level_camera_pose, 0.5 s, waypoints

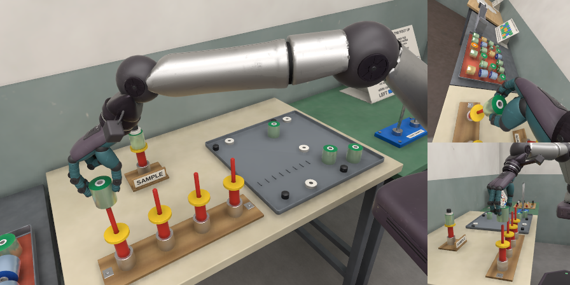R -248 385 472, -1 100 0, -100 -1 -2, 36, tips 15 20 124, 24 71 126, 6 71 125, -10 43 56, -22 42 51. Base. Camera 628, -4 53 84, 100 7 0
R438596368499600500400499498036t500500500i500500500m500500500r500500500l500500500 B500500500

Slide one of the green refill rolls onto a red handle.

R438599368500600498400500498021t502526493i498485497m501488496
